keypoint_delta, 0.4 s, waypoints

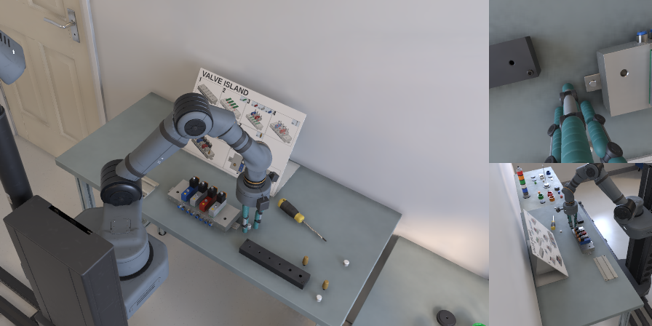R 104 1210 974, 0 100 0, -100 0 6, 28. Base. Camera 2087, 5 69 72, 100 -7 0

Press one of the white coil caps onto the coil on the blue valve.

R500500499472501502528500499 B500500500
